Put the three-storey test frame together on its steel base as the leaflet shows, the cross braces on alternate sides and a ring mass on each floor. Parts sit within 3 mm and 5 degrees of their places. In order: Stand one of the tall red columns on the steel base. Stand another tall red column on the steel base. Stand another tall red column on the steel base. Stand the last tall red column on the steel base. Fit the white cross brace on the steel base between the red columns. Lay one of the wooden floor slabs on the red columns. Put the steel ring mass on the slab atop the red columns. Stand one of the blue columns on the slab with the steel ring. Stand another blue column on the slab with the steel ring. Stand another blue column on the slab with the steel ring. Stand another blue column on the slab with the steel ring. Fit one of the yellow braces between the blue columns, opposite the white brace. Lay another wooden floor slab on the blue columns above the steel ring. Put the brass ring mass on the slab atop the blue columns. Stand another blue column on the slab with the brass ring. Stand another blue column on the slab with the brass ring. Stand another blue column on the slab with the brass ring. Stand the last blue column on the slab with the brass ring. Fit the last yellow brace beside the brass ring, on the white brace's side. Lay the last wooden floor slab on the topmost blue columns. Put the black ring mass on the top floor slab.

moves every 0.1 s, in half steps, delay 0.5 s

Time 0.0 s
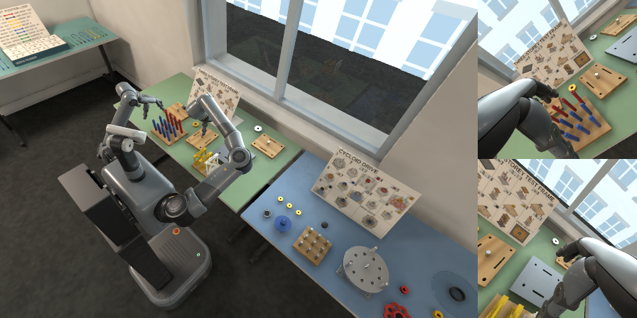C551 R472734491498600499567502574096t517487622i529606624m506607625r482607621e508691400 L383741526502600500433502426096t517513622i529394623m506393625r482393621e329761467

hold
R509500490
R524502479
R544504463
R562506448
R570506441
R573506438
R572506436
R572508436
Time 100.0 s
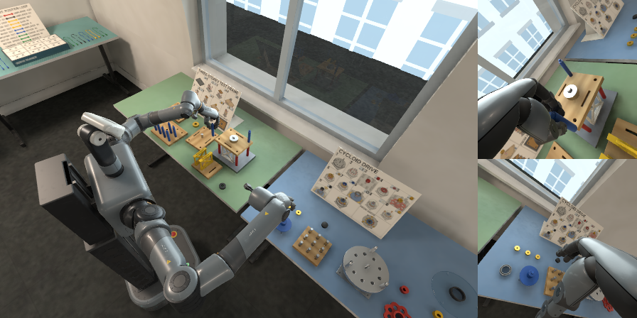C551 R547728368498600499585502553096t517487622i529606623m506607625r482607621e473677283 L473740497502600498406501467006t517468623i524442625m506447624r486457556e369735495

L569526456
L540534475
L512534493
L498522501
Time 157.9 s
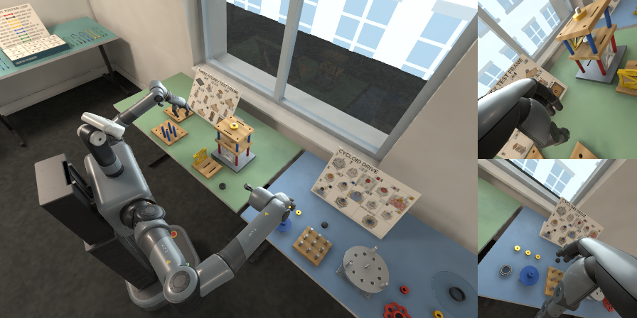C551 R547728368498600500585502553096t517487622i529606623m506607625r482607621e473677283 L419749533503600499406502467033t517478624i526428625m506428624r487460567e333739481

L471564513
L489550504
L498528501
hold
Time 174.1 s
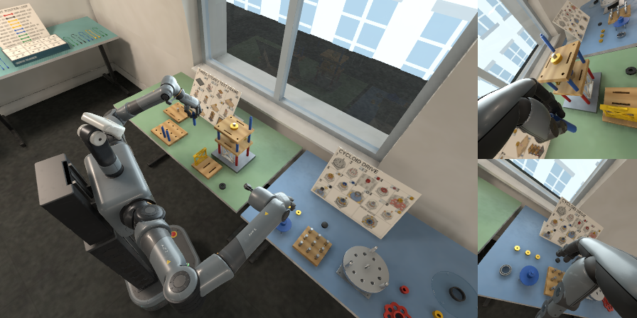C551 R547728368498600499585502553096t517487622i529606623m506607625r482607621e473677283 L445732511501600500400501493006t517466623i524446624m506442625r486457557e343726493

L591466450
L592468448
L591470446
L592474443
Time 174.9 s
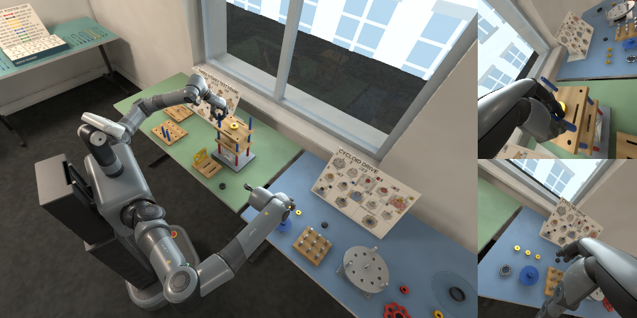C551 R547728368498600499585502553096t517487622i529606623m506607625r482607621e473677283 L483716490501600501400501493006t517466623i524446624m506442625r486457557e381713502

L514538493
L500526500
L497508499499500498500
hold
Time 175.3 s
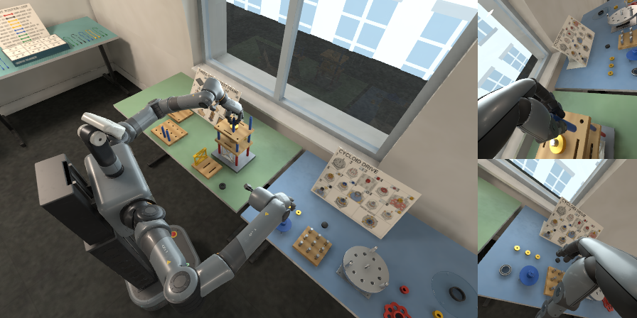C551 R547728368498600499585502553096t517487622i529606623m506607625r482607621e473677283 L501714479500600502400500492006t517466623i524446624m506442625r486457557e402710497

hold
L504502501
L506504500t500488496i500502499m500511494
L504508499
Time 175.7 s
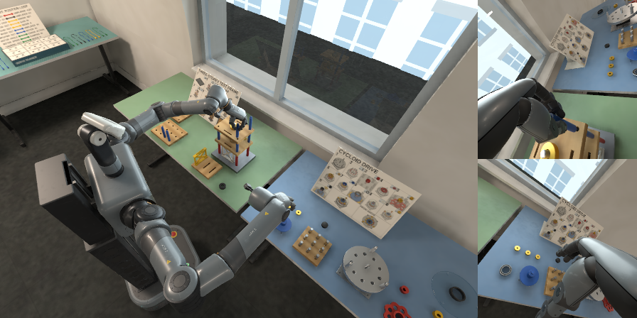C551 R547728368498600499585502553096t517487622i529606623m506607625r482607621e473677283 L505720477501600502400501493006t517466623i524446624m506442625r486457557e405713495

L502510499
L499514498
L497516499
L498514501
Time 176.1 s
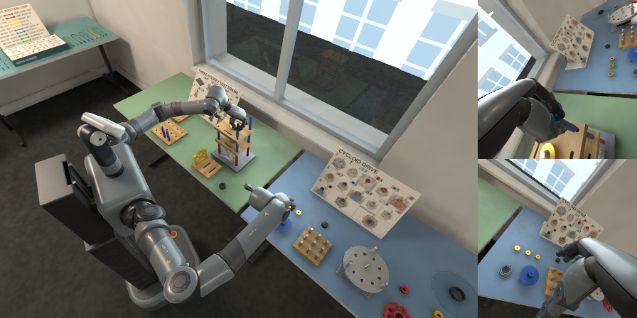C551 R547728368498600499585502553096t517487622i529606623m506607625r482607621e473677283 L505720477501600502400501492006t517466623i524446624m506442625r486457557e405713495

L501518502
L501518502
hold
hold
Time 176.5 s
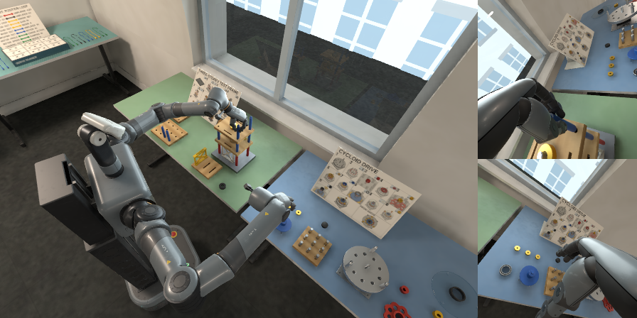C551 R547728368498600499585502553096t517487622i529606623m506607625r482607621e473677283 L506723476501600502400501492006t517466623i524446623m506442624r486457557e405714495

Li500501500m500509496
L501514504
L501504504
L503492501
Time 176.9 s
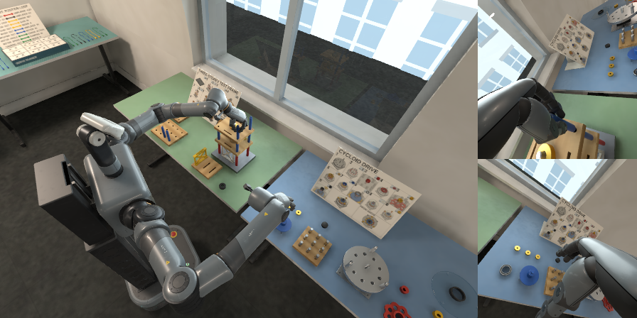C551 R546728368498600500585502553096t517487622i529606623m506607625r482607621e473677283 L505723476502600502400502493006t517467623i524446623m506443623r486457557e404715495

L503486501
L500484500
L499490498
L499496498
hold
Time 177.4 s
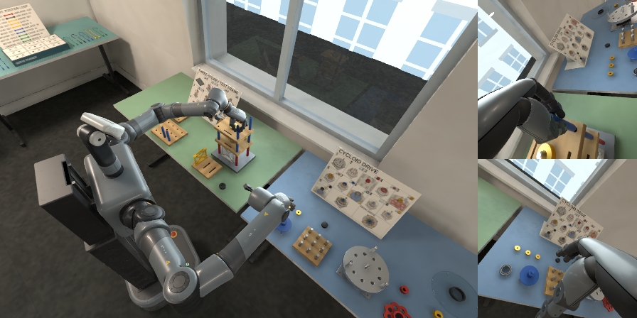C551 R547728368498600499585502553096t517487622i529606623m506607625r482607621e473677283 L505723476501600502400501492006t517467623i524446624m506443623r486457557e404714495

hold
L498502501
L496506499
L496514499
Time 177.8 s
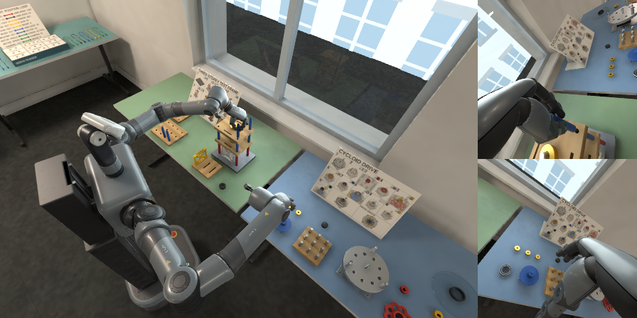C551 R547728368498600499585502553096t517487622i529606623m506607625r482607621e473677283 L506720476501600502400501492006t517467623i524446624m506442624r486457557e405713495

L498520501
L500518500
L500512500
hold
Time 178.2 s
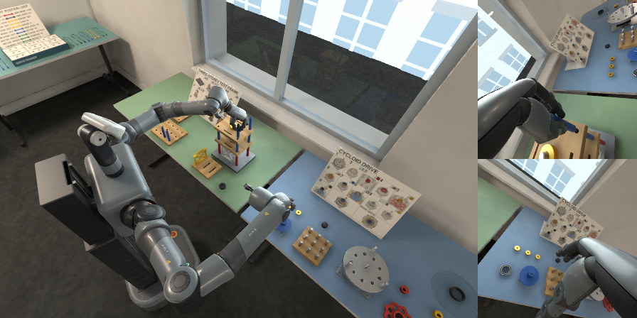C551 R547728368498600499585502553096t517487622i529606623m506607625r482607621e473677283 L506721476501600502400501492006t517467623i524446624m506442624r486457557e405713495

hold
hold
hold
L500500500t500493498i500501500m500505498
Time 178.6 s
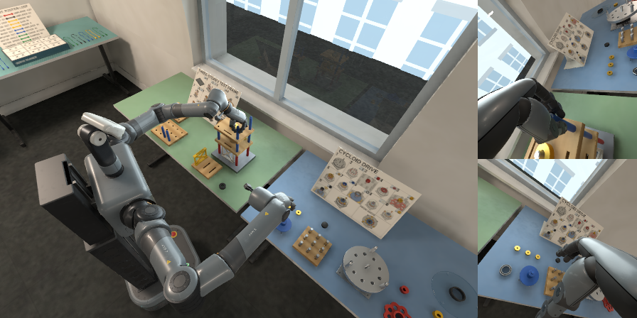C551 R547728368498600499585502553096t517487622i529606623m506607625r482607621e473677283 L505725476501600502400501493006t517467623i524446624m506442624r486457557e404715495

L500498500t500501500i500500501m500501500
Li500499500m500499500
Lt500502500i500498500m500498500
Lt500501500i500497500m500498500
Lt500502500i500496500m500497500
Lt500508500i501488500m500491500r500501504
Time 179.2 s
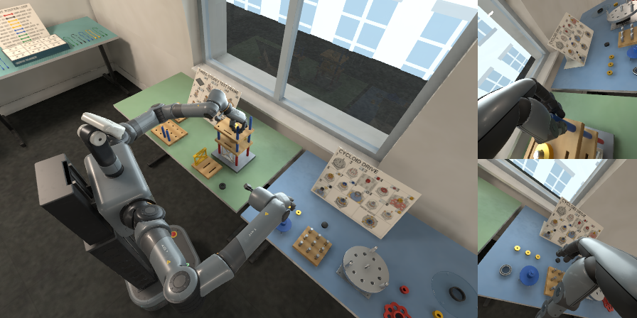C551 R547728368498600499585502553096t517487622i529606623m506607625r482607621e473677283 L505725476501600502400501492006t517467623i524446624m506442624r486457557e404715495

L500494500t500509500i501487500m500489500r500502506
L500474500t500507500i501489500r500503507
L496448501r500501505
L485428505500498500500i500497500r500500504
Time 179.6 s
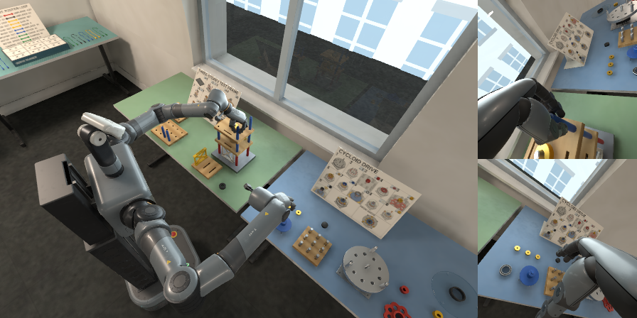C551 R547728368498600499585502553096t517487622i529606623m506607625r482607621e473677283 L505725476501600502400501492011t517469624i524444624m506440624r486457557e404715495

L469426513
L438456529500496500500r500500502
L411494543500494500500
L402520548498494501500
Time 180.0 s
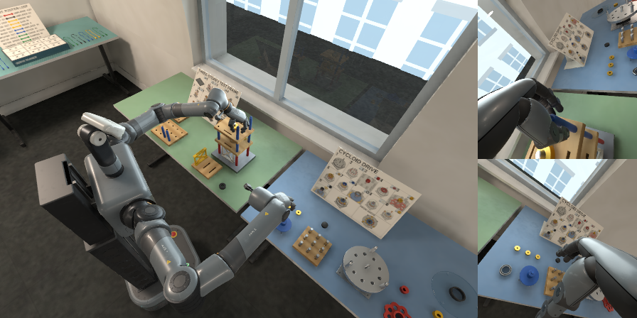C551 R547728368498600499585502553096t517487622i529606623m506607625r482607621e473677283 L505722476501600502400501492030t517477624i526431624m506430624r487460562e405714495

L404528547498496501500
L409534543499496503500
L412538540499494503500
L414540544499494503500
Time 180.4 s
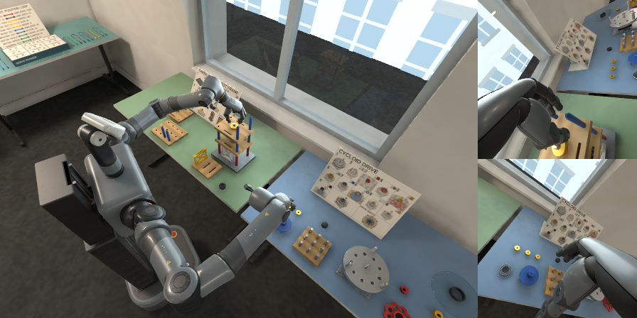C551 R547728368498600500585502553096t517487622i529606623m506607625r482607621e473677283 L498709479501600502400501491033t517478624i526428624m506428624r487460566e402709497

L413540546499496503500
L410542545500494500500
L409544541500494500500
L409544541499496503500
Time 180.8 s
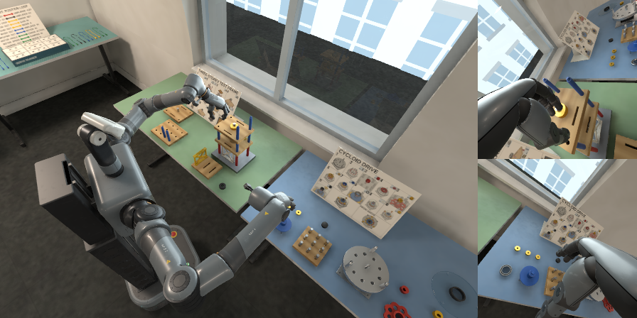C551 R547728368498600499585502553096t517487622i529606623m506607625r482607621e473677283 L477714490502600501401502487033t517478624i526428624m506428624r487460566e380714502

L409544543499496503500
L411546543499494503500
L410548541499494503500
L409550541501494502500
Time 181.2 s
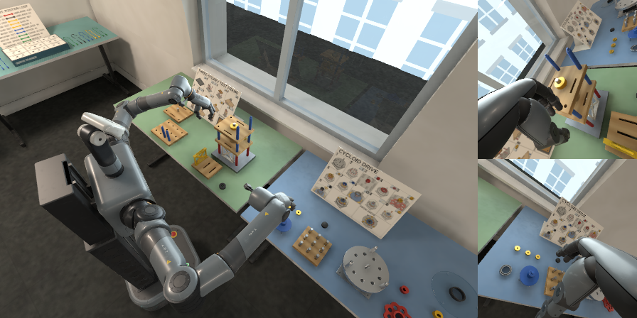C551 R547728368498600500585502553096t517487622i529606623m506607625r482607621e473677283 L461722498501600501401502483033t517478624i526428624m506428624r487460566e356718500

L409554543501494502500
L414554544499494503500
L416552543
L415554541498496501500
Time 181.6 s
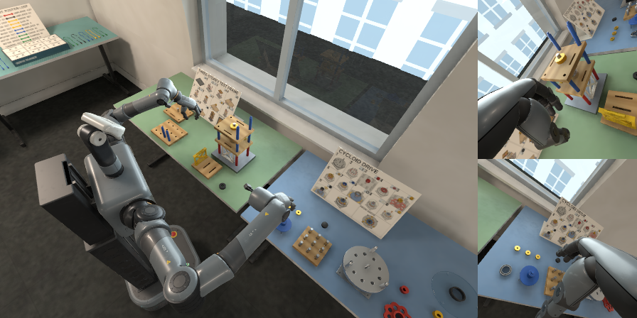C551 R547728368498600500585502553096t517487622i529606623m506607625r482607621e473677283 L438732508502600500402502478033t517478624i526428624m506428624r487460566e338727490

L414554539500494500500
L416554539501494502500
L419554535501494502500
L423558534
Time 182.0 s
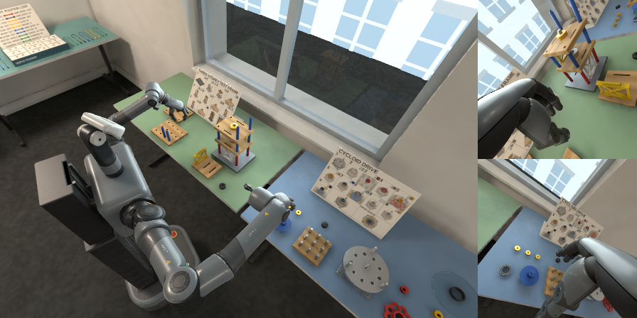C551 R547728368498600500585502553096t517487622i529606623m506607625r482607621e473677283 L419743517502600500403502474033t517478624i526428624m506428624r487460566e327737477

L432562531498496501500
L455556523
L476544511501498502500
L491526503
